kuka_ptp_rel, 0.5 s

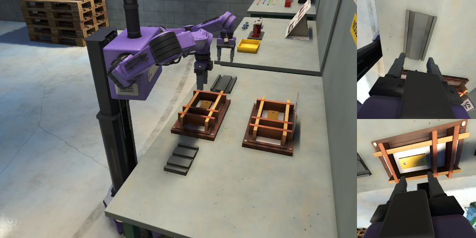R joints 129 30 69 119 -34 -89 116, 370 -49 167, 1 0 -100, -18 -98 0, 57. L joints 66 60 132 112 -33 -149 -173, 462 283 162, 0 0 -100, 98 -17 0, 60. Torso joints 724. Base. Camera 498 -1256 765, -17 82 -55, 98 18 -3

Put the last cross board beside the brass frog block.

R: PTP_REL {A1 3.96, A2 7.40, A3 -1.06, A4 4.39, A5 2.95, A6 -3.63, A7 -1.15}
R: GRIP(59.8)
L: PTP_REL {A1 -0.16, A2 -0.02, A3 0.10, A4 -0.07, A5 -0.13, A6 0.04, A7 -0.13}
